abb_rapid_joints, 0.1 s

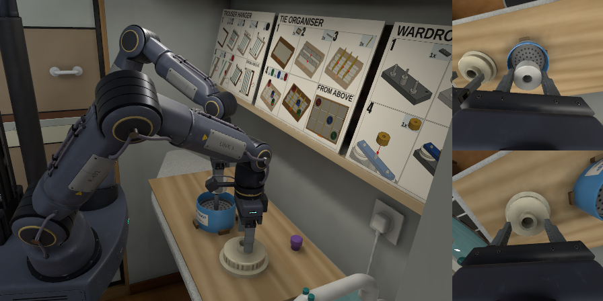R joints 5 35 19 94 -35 62 31, 490 -169 943, 0 0 -100, 0 100 0, 70. L joints -32 36 1 90 -19 67 42, 440 5 1001, -1 0 -100, 0 100 0, 55. Torso joints 505. Camera 327 -848 1466, 14 91 -39, 99 -14 4
T_ROB_R: MoveAbsJ [4.6,34.6,19.4,94.0,-34.9,62.4,31.1], vmax, fine, tool0;
T_ROB_R: g_MoveTo 70.0;
T_ROB_L: MoveAbsJ [-32.1,35.5,0.7,90.4,-18.6,66.5,42.1], vmax, fine, tool0;
T_ROB_L: g_MoveTo 55.2;
Set_torso [505.0];

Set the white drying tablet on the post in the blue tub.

T_ROB_L: MoveAbsJ [-31.9,35.5,0.6,91.1,-18.8,65.6,42.1], vmax, fine, tool0;
T_ROB_L: g_MoveTo 49.3;
